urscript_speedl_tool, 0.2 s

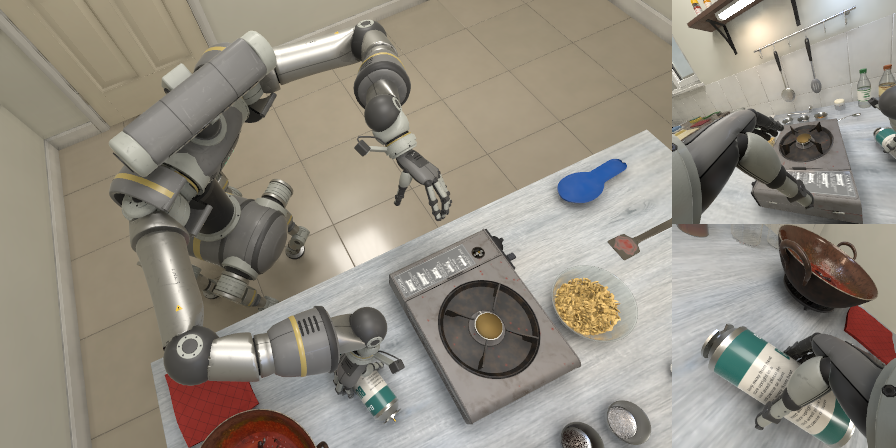R -42 919 83, 29 96 -4, -77 21 -60, 81, tips 13 -7 104, 18 86 105, 3 86 105, -10 87 102, -24 86 87. L 88 698 387, -4 85 -53, -78 31 55, 81, tips 13 10 103, 18 -89 104, 3 -89 105, -11 -90 102, -24 -88 86. Camera 957, -10 88 46, 99 11 0

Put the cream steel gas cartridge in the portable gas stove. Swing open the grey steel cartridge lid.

speedl(in_tool([0.000, 0.000, 0.000, 0.00, 0.00, 0.00]), a=5) # right
rq_move(0) # right
set_thumb([0.000, 0.000, 0.000]) # right
set_index([0.000, 0.000, 0.000]) # right
set_middle([0.000, 0.000, 0.000]) # right
set_ring([0.000, 0.000, 0.000]) # right
set_little([0.000, 0.000, 0.000]) # right
speedl(in_tool([-0.057, -0.068, 0.122, -0.15, -0.26, 0.62]), a=5) # left
rq_move(0) # left
set_thumb([0.000, 0.000, 0.000]) # left
set_index([0.000, 0.000, 0.000]) # left
set_middle([0.000, 0.000, 0.000]) # left
set_ring([0.000, 0.000, 0.000]) # left
set_little([0.000, 0.000, 0.000]) # left
